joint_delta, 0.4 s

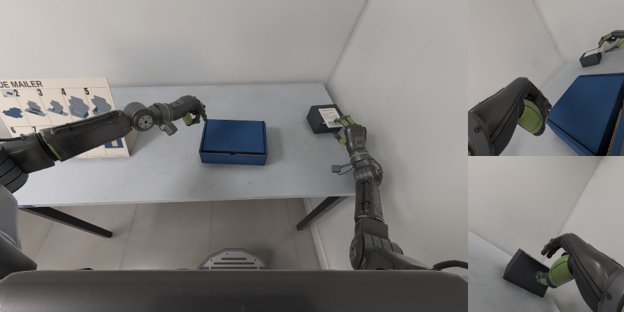R joints 16 19 19 59 -45 38 58, 614 -424 879, 90 9 -44, 43 4 90, 37, tips 15 20 125, 24 72 126, 6 73 125, -10 40 66, -22 39 60. L joints 69 49 -87 93 81 -12 3, 582 110 957, 27 -42 -87, -69 54 -48, 0, tips 21 -45 80, 17 -48 124, 6 -43 75, -10 -40 66, -23 -38 60. Torso joints 461. Base. Head 0 55. Camera 96 0 1419, 57 0 -82, 0 -100 0

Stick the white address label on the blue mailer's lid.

R523500495474499502491484t500508498i499495498m500495498r500500499l500501498 Lt500500500i500500500m500500501r500500500l500500501
